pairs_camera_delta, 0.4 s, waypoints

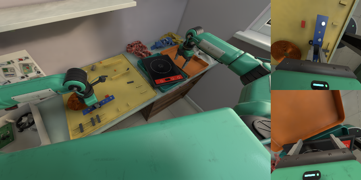R 349 -218 712, 0 55 83, 26 81 -53, 100. L -221 81 514, 1 57 82, 56 68 -48, 17. Base. Camera 1359, 0 -55 -83

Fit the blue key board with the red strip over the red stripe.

R: position x=+0 y=+0 z=+0 | L: position x=-147 y=+15 z=-15 rotation rx=-0.8 ry=-1.5 rz=-2.9 grip=-17 | base forward=+0 left=+0 turn_left=+0.0
